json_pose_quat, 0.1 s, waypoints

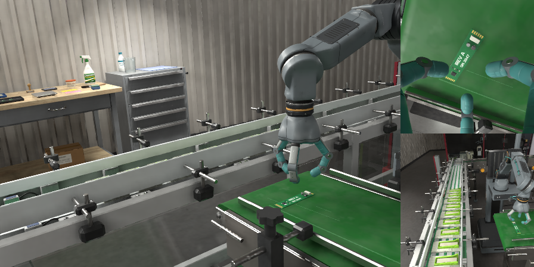R 674 -53 60, 1 0 -100, 0 100 0, 51, tips 0 -34 134, 29 17 134, -29 16 134. Camera 1296 512 409, -52 -81 -27, -83 55 -7
{"arm": {"position": [0.674, -0.053, 0.060], "rotation": [0.003, 0.000, 1.000, 0.000], "gripper": 0.051, "thumb": [0.000, -0.034, 0.134], "index": [0.029, 0.017, 0.134], "middle": [-0.029, 0.016, 0.134]}}

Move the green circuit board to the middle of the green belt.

{"arm": {"position": [0.662, -0.052, 0.092], "rotation": [0.001, -0.004, 1.000, 0.000], "thumb": [0.000, -0.033, 0.134], "middle": [-0.030, 0.017, 0.134]}}
